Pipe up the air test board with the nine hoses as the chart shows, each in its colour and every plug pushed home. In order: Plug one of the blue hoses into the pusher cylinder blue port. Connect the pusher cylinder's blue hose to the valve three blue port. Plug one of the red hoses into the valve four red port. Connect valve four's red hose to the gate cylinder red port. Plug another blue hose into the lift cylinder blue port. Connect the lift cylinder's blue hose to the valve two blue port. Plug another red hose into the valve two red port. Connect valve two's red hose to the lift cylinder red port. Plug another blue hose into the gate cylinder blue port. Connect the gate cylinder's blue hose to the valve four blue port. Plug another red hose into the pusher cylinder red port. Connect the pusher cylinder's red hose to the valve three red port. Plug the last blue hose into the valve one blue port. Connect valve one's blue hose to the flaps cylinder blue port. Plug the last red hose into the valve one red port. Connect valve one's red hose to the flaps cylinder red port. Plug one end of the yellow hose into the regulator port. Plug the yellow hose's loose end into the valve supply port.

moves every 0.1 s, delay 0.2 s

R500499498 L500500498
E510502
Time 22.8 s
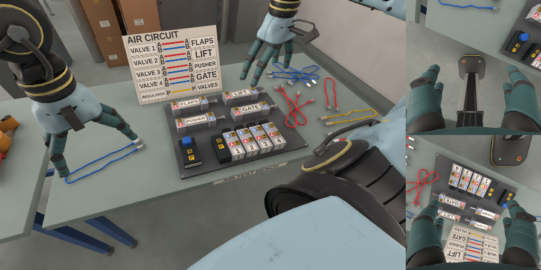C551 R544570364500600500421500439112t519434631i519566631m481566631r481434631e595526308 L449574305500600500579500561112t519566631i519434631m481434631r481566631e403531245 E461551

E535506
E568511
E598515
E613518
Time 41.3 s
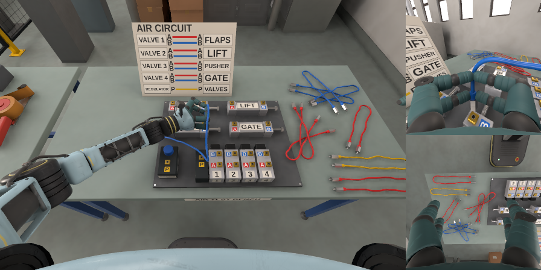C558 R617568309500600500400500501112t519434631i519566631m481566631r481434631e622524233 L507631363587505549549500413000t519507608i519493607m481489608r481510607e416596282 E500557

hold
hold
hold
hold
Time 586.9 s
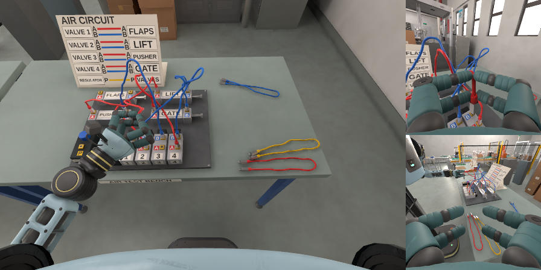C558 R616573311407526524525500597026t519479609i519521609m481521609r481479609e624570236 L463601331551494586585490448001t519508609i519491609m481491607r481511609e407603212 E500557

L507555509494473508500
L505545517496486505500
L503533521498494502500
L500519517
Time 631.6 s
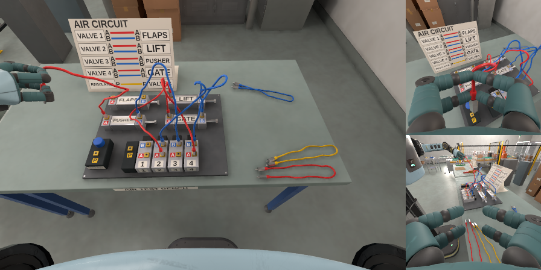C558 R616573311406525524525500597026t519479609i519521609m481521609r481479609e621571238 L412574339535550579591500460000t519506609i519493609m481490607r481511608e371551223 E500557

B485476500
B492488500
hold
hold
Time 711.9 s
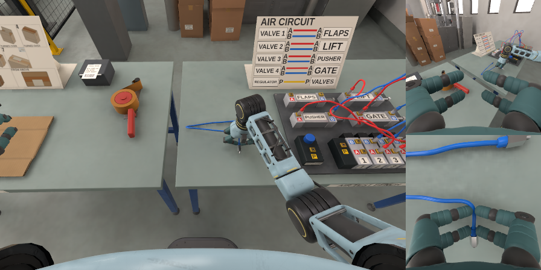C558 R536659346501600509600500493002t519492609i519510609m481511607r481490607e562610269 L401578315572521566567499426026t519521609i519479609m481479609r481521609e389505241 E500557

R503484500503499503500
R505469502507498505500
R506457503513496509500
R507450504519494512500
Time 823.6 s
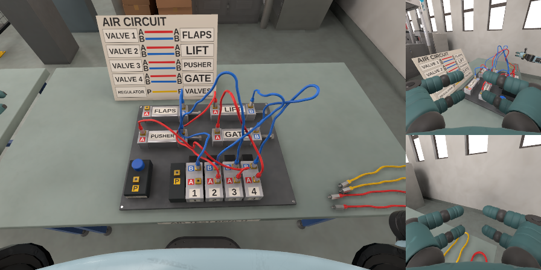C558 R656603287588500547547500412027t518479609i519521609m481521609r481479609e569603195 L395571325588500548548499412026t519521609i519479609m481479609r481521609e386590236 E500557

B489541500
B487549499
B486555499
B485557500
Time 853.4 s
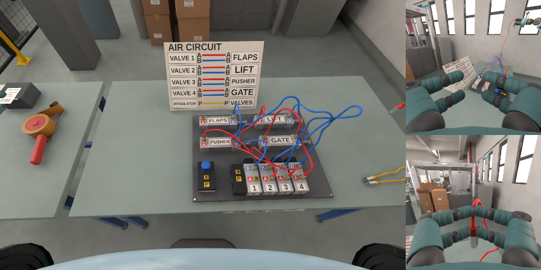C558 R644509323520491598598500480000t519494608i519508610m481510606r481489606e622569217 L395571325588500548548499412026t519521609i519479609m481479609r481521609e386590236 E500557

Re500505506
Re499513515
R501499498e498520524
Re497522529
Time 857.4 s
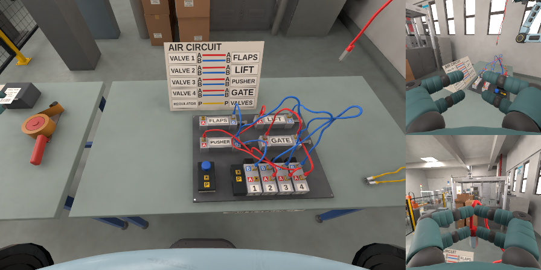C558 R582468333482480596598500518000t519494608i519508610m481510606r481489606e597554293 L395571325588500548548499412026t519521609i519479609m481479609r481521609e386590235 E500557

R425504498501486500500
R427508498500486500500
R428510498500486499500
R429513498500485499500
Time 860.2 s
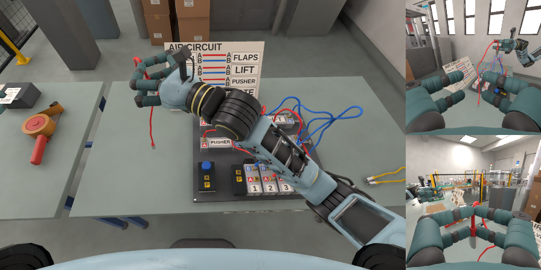C558 R470566331417499556556500583000t519494609i519507610m481510606r481489606e574607271 L395571325588500548548499412026t519521609i519479609m481479609r481521609e386590235 E500557

R538556485500511499500
R544552483500513500500
R548549482500515500500
R553547481500517500500
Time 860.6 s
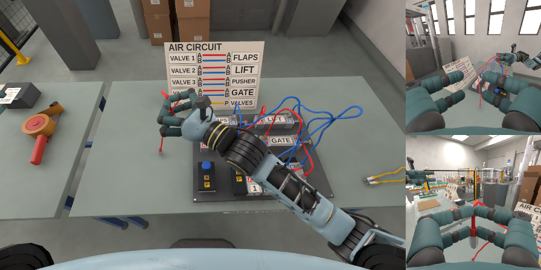C558 R481587327423500564564500577000t519494609i519507610m481510606r481489606e582612250 L395571325588500548548499412026t519521609i519479609m481479609r481521609e386590236 E500557

R556545480500519500500
R558543479500521500500
R559542480500522500500
R560542480500523500500
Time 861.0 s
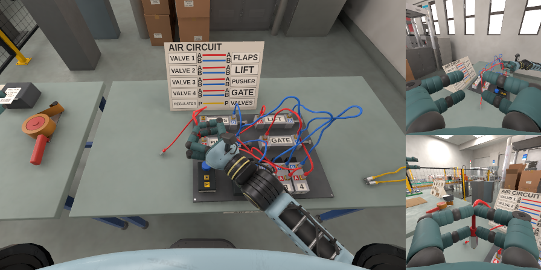C558 R498603321435500576576500565000t519494609i519507610m481510606r481489606e585611223 L395571325588500548548499412026t519521609i519479609m481479609r481521609e386590236 E500557

R560543480501524500500
R558542484500524500500
R555542489499523499500
R550539493499521499500e455491482
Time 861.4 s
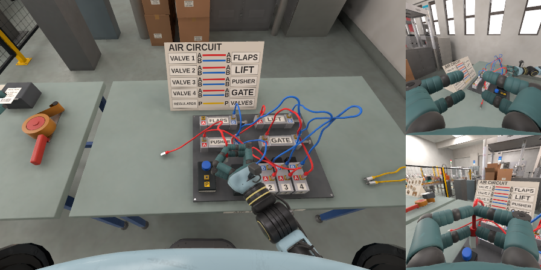C558 R518618315456499590590500544000t519494609i519507610m481510606r481489606e575603198 L395571326588500548548499412026t519521609i519479609m481479609r481521609e386590236 E500557

R545537497499519500500e458496492
R539533499498517500500e463500499
R534530501498516500500e470502504
R528527502498513500500
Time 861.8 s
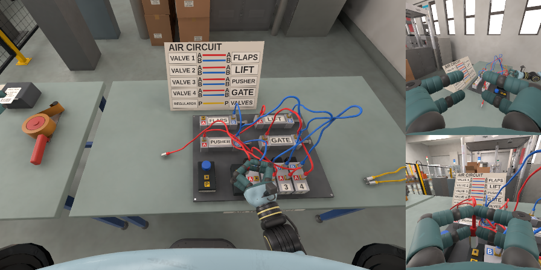C558 R536631311478500598598500522000t519494609i519507610m481510606r481489606e562599190 L395571326588500548548499412026t519521609i519479609m481479609r481521609e386590236 E500557

R523524504498511500500
R518520506498508501500
R513516507498506500500
R508512509498504500500
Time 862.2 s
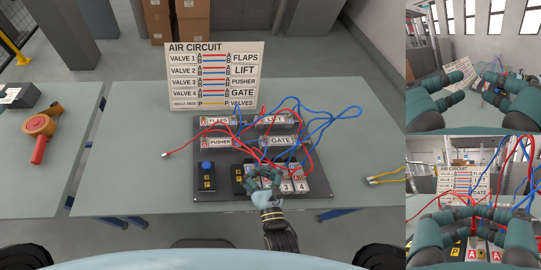C558 R546641311493502600600500507000t519494609i519507610m481510606r481489606e554600192 L395572326588500548548499412026t519521609i519479609m481479609r481521609e386590236 E500557

R505508510497502500500
R503505508
hold
hold
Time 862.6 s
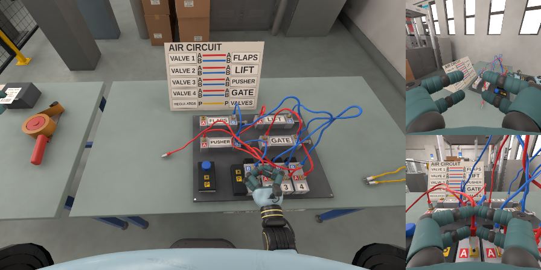C558 R549646314499504600600500501000t519494609i519507610m481510606r481489606e552603195 L395572326588500548548499412026t519521609i519479609m481479609r481521609e386590236 E500557

hold
hold
hold
hold
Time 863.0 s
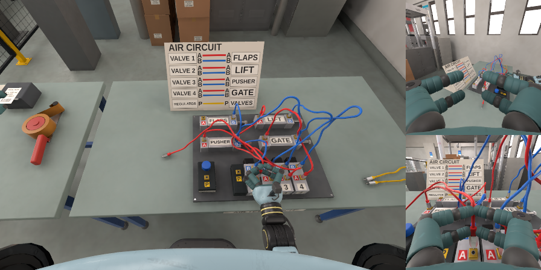C558 R550647316499505600600500501000t519494609i519507610m481510606r481489606e552604196 L395572326588500548548499412026t519521609i519479609m481479609r481521609e386590236 E500557

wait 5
R502503498504500501500
R502506496508500501500
R502508495511500501500
R501508495511500501500
R501507497508500501500r500510494
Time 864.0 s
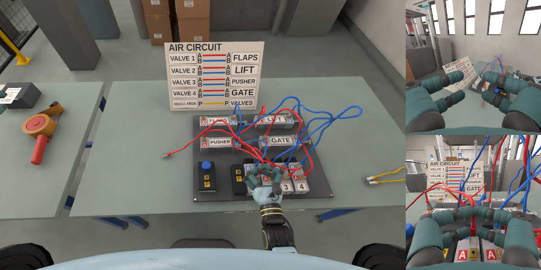C558 R550647315499502600600500501000t519494609i519507610m481510606r481489606e552604197 L395572326588500548548499412026t519521609i519479609m481479609r481521609e386590236 E500557

R501505498
R501505499
R501505499
hold
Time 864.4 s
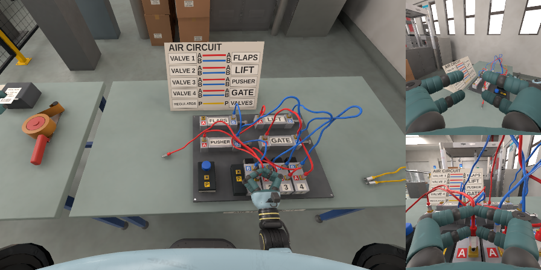C558 R550650314499491600600501501000t519494609i519507610m481511606r481489606e552606200 L395572326588500548548499412026t519521609i519479609m481479609r481521609e386590236 E500557

hold
hold
hold
R501502500
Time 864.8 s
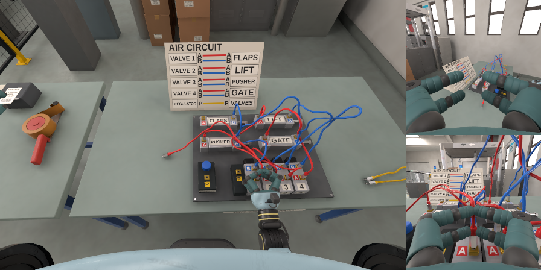C558 R550651314499491600600501501000t519494609i519507610m481511606r481489607e552607201 L395572326588500548548499412026t519521609i519479609m481479609r481521609e386590236 E500557

R501504499
R501505499
R501507499
R501508499r500510493
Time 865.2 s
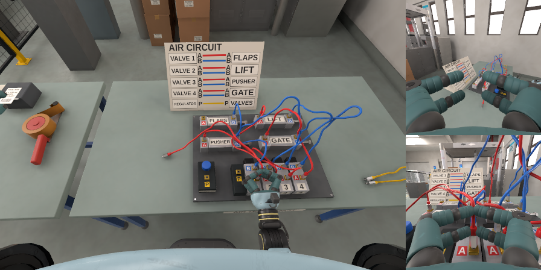C558 R550651314499491600600501501000t519494609i519507610m481511606r481489607e552607201 L395572326588500548548499412026t519521609i519479609m481479609r481521609e386590236 E500557

R502509500499500500500
R502511500
R502512499
R501510500
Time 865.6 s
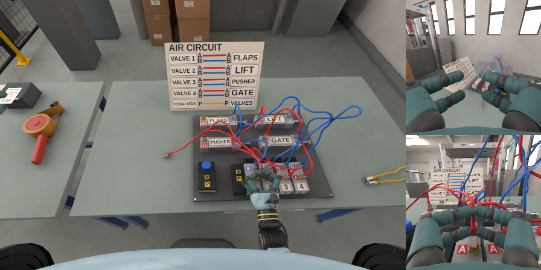C557 R550652314499491600600501501000t519494609i519507610m481511606r481489607e552607202 L395572326588500548548499412026t519521609i519479609m481479609r481521609e386590237 E500557

hold
hold
hold
hold
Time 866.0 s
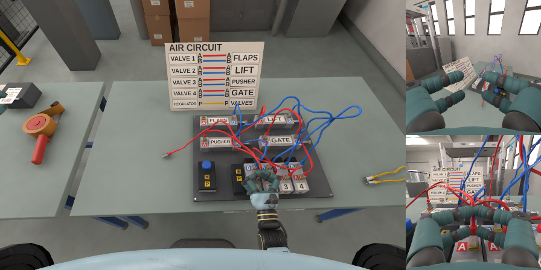C557 R550653315499491600600501501000t519494609i519507610m481511606r481490607e553608203 L395572326588500548548500412026t519521609i519479609m481479609r481521609e387590237 E500557

R502506500t500507494i500487489m500492495r500508494
R501504499t500499498i500497495m500499499r500501498
R501503500t500489500i500509499m500507502r500493502
Rt500485501i500514500m500510503r500490503
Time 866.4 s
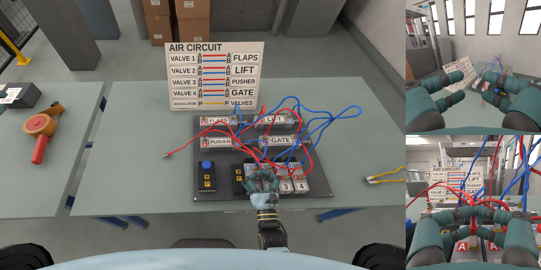C557 R550653315499491600600501501000t519494609i519507610m481511606r481489607e553608203 L395572326588500548548500412026t519521609i519479609m481479609r481521609e387590237 E500557

Rm500510502r500490502
R501500499
R501498494m500502500r500497500
R501497489r500500501
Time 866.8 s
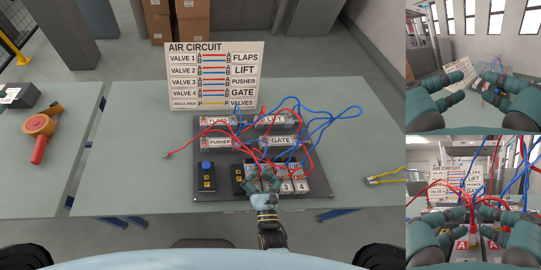C558 R550654314499492600600501501021t519481609i519518609m481519609r481481609e552608201 L395571326588500548548499412026t519521609i519479609m481479609r481521609e386590236 E500557

R501497481r500501500
R503496472501500501500
R512492459501499505500
R523486449502499510500 L503501500500501501500
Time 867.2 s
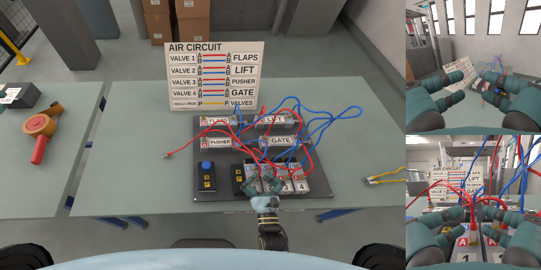C558 R550653311499492600600501501026t519479610i519521609m481521609r481479609e552606199 L395571326588500548548499412026t519521609i519479609m481479609r481521609e386590236 E500557

R540478454503501516500e521472467 L513509504497505504500
R555473467504505520500e519474473 L526518510494510508500
R566471485502510521500 L538528516491514512500
R571473499499515521500 L545535520489517516500
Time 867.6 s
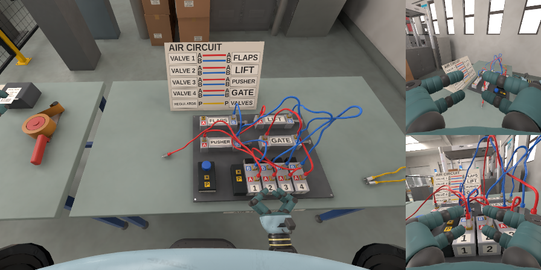C558 R556649296499491600599511502026t519479610i519521609m481521609r481479609e557598189 L396572326589501546546499411026t519521609i519479609m481479609r481521609e386590237 E500557

R574477508494519521500 L548538521489518518500
R575481511490521522500 L549539519488518518500
R576485511483520522500 L550539517489517518500
R577487510478519523500 L551539516489516519500
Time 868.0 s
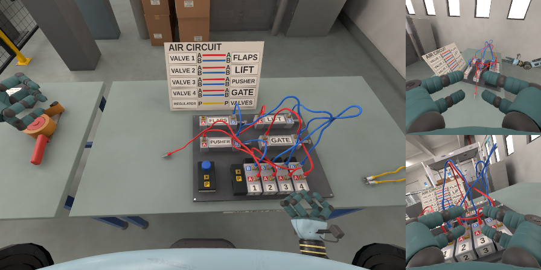C558 R580639293516493599593534487026t519479610i519521609m481521609r481479609e561591183 L411584332594520527529495404026t519521609i519479609m481479609r481521609e383585245 E500557

R575488507472516524500 L552539516489516519500
R571489504468514524500e514511510 L552540516490516520500
R567491503464512523500e536517519 L552540515490516520500
R566492503462511521500 L553540514490516520500
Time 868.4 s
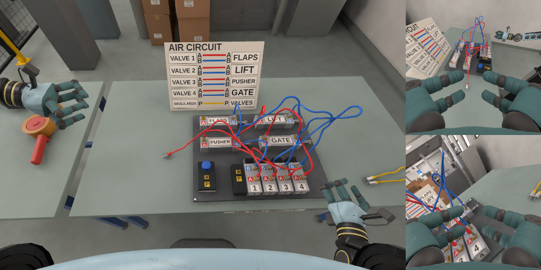C558 R606636296534523591576551459026t519479610i519521609m481521609r481479609e562590182 L428598337591542503510486402026t519521609i519479609m481479609r481521609e386583259 E500557

R568495507461512520500 L553540513491515521500
R569498512461513519500e592506562 L553541512492514521500
R568500519462514518500e594494577 L552542511493513522500
R566501523463516517500e587480587 L550542509494513523500
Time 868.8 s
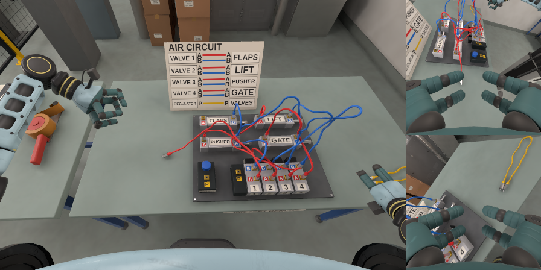C558 R629635297532567568556545430026t519479610i519521609m481521609r481479609e580595190 L445613341577560480495474403026t519521609i519479609m481479609r481521609e397586276 E500557

R560502525467517515500e572471590 L545539507496511522500
R555501523471517514500 L538533505498510520500
R549499517478518511500 L524521502499506514500
R544496511484518509500 L510510500
